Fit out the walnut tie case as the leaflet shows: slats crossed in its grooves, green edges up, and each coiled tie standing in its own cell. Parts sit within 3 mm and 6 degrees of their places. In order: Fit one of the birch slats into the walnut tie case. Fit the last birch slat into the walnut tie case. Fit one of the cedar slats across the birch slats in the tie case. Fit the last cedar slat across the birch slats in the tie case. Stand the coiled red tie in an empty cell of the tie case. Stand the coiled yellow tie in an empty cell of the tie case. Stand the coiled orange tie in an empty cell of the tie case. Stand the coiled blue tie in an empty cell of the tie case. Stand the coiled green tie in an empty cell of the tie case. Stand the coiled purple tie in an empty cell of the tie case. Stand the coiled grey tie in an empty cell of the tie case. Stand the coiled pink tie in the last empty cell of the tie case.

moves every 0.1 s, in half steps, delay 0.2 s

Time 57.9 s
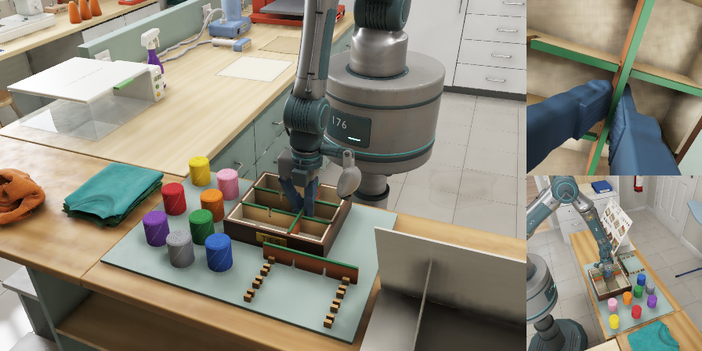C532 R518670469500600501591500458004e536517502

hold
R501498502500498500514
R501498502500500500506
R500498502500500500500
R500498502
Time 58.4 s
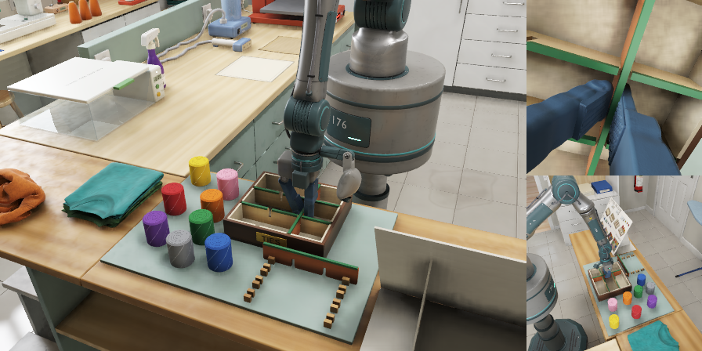C532 R518670470500600500591500459013e536517502

hold
hold
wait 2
R501482502
R503464503500500500504
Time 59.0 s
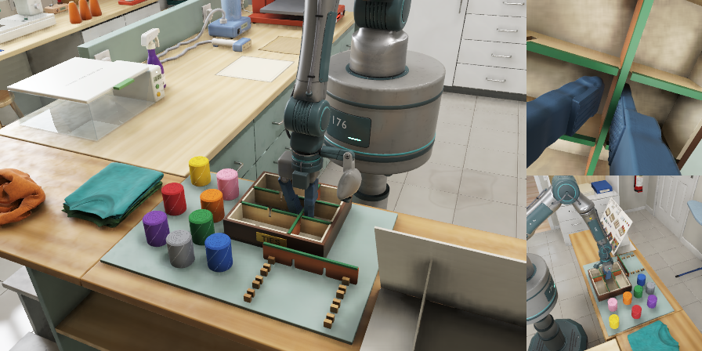C532 R518670470500600500591500459012e536517502

R504444501500498500500
R503434497500492500500
R500442484500478500500
R498460473500464500500
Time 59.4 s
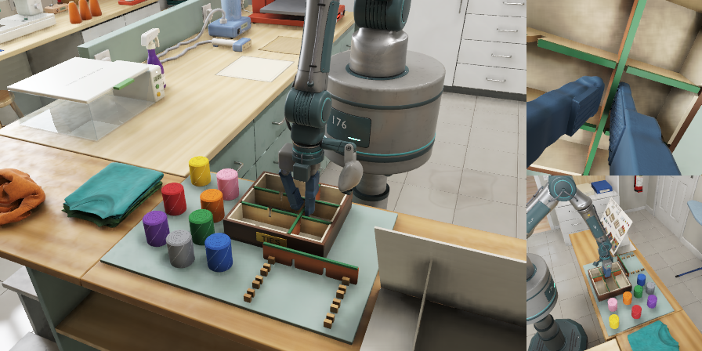C532 R518662469500600500592500460016e539510507

R497480462500450498500
R498492456500440498500
R499498454500438500500
R497496452500438502500
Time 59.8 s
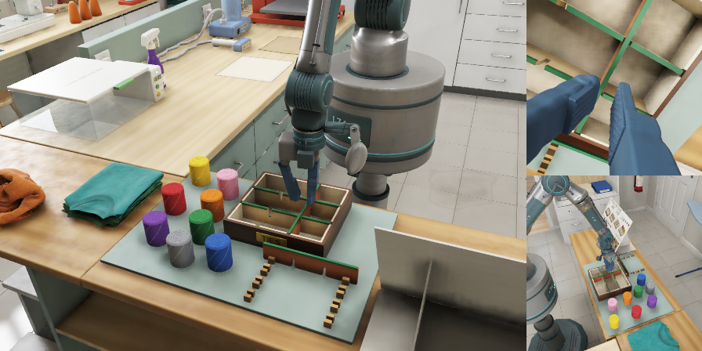C532 R518655462500600500599500489016e541509506

R500496451500438500500
R502498451500438500500
R500500451498438500500
R497500452498436500500
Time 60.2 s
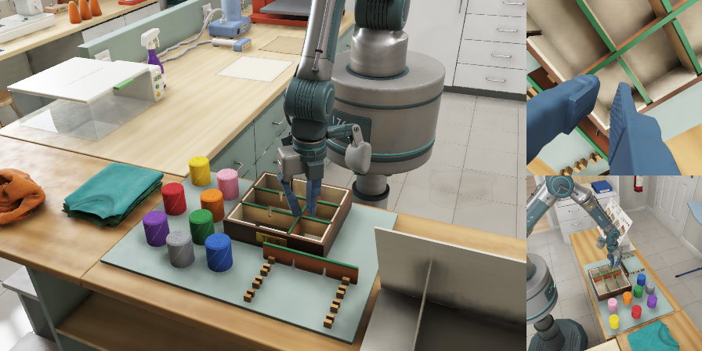C532 R518654451500600501594500535016e542514502

R497498454500436500500
R498498456500440500500
R499500461498446500500
R499504471498456500500
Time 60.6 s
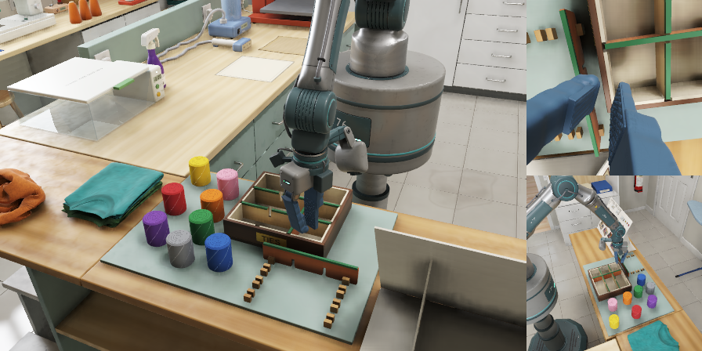C532 R517655441500600501567499574016e542519497

R499504479498470500500
R499504489500482500500
R499500496500492502500
hold
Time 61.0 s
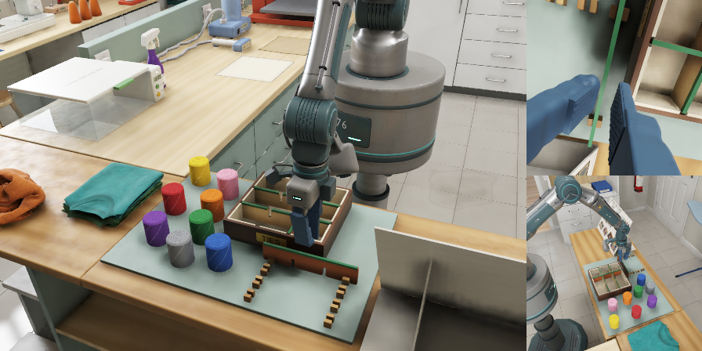C532 R517656434501600501543499590016e542523495

R501498502498500500500
R499498504
hold
R500500502
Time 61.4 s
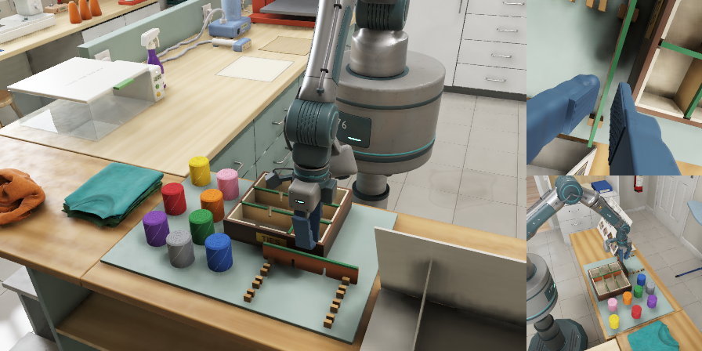C532 R517657434500600500541500591016e542523495

R501514502
R501530502
R501548504
R500556502
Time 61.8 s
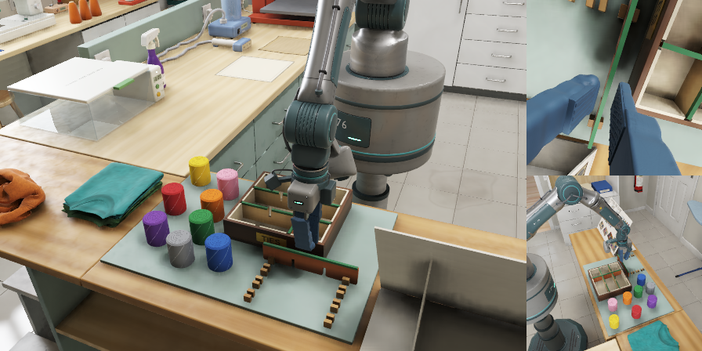C532 R517659434500600500541500591016e542525493

R498548501
R498530500
R500512500
R501504502
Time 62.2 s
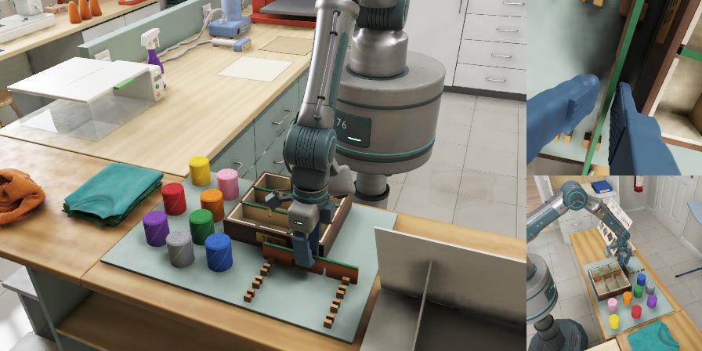C532 R517670433500600500541499591016e540532490

hold
hold
R500496502500500500484
hold
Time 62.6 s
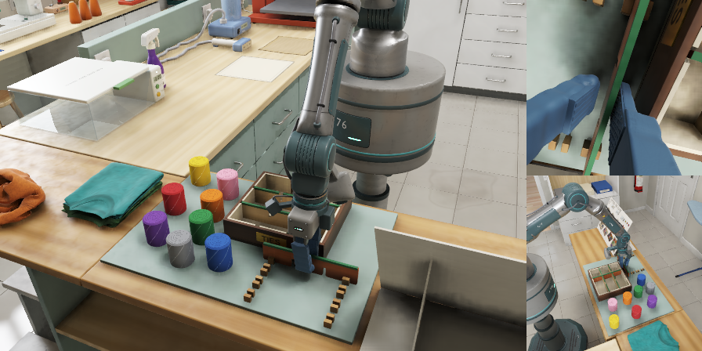C532 R517671433500600500541500591016e540533489

hold
hold
hold
hold
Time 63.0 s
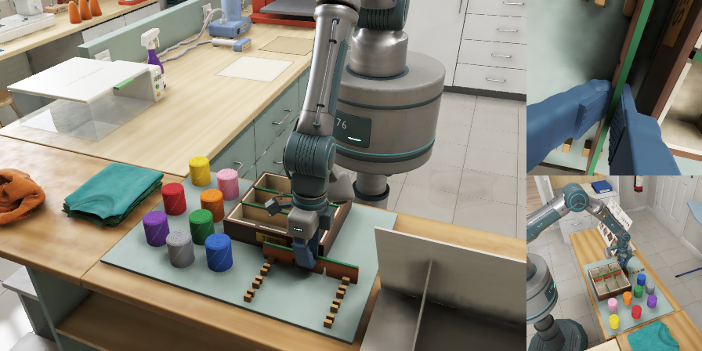C532 R517671433500600500541500591004e540533489

R501484504
R500470506
R501456504
R501446504
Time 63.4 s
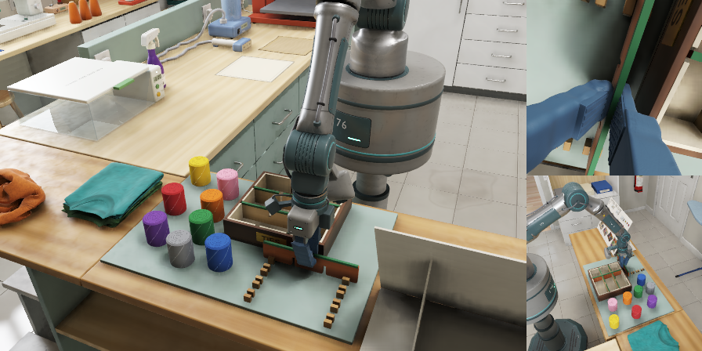C532 R517669433500600500541500591004e540531490

R498436508500504500500
R496434516500514500500
R488448530500530500500
R483468545500544500500
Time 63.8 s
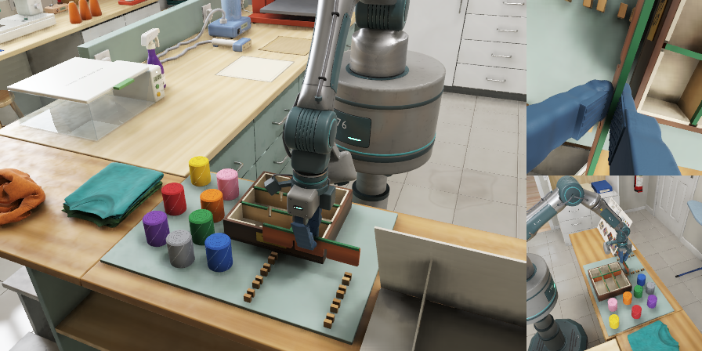C532 R516656434500600500546500589004e542522495

R480486555500554500500
R479494559500560500500
R481496561502560500500
R480498563502560500500
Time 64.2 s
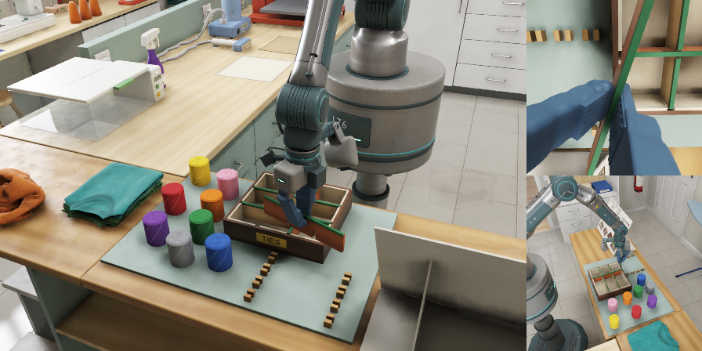C532 R513653445500600500576500566004e540515501

R480498563500560500500
R480500563500560500500
R479498561500560500500
R477498560500560500500
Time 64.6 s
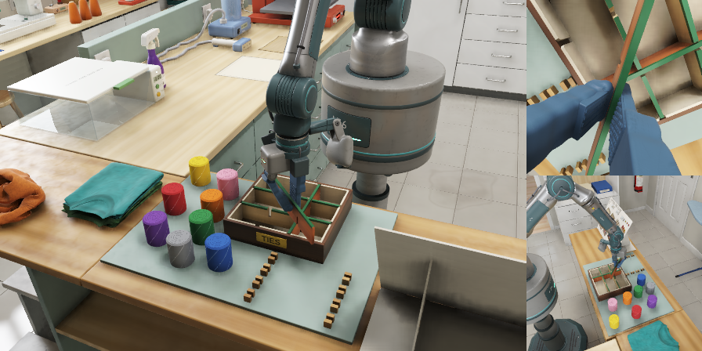C532 R508653458500600500597500526004e537511507

R479500561500560500500
R481504559500558500500
R483506553502552500500
R485508544502542500500
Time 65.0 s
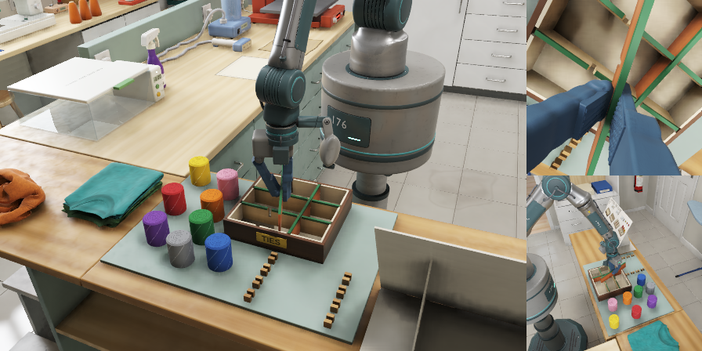C532 R504653470500600500598500481004e533508512

R490510531500528500500
R495510519500516500500
R500506508
hold
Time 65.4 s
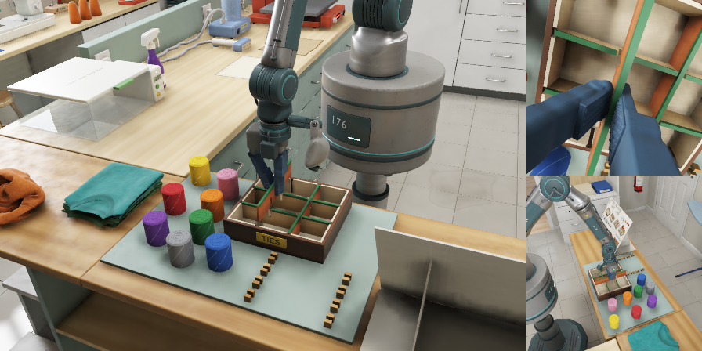C532 R501656477500600500591500459004e530508514

hold
hold
hold
hold
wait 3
